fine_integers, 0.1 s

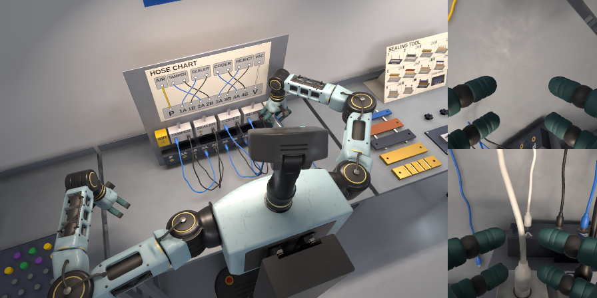R 533 -243 199, -4 0 -100, -4 100 0, 24, tips 19 -20 109, 19 20 109, -19 20 109, -19 -20 109. L 331 461 221, 9 -12 -99, 76 65 -1, 40, tips 19 28 113, 19 -28 113, -19 -28 112, -19 28 112. Base. Camera -204 205 1115, 58 -16 -80, -32 -95 -4
53270,-24330,19924,605,-31025,-14,2395,1850,-2033,10915,1857,1982,10895,-1857,2046,10944,-1857,-2020,10930,33086,46112,22104,12655,27295,-1030,4015,1860,2824,11277,1857,-2811,11266,-1857,-2795,11222,-1857,2806,11229,0,0,0

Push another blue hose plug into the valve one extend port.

53257,-24327,19926,605,-31028,-14,2373,1851,-2059,10879,1857,1960,10903,-1857,2076,10905,-1857,-2050,10892,33048,46114,22116,12651,27292,-1034,4054,1860,2801,11201,1857,-2815,11213,-1857,-2820,11230,-1857,2845,11237,15,0,3
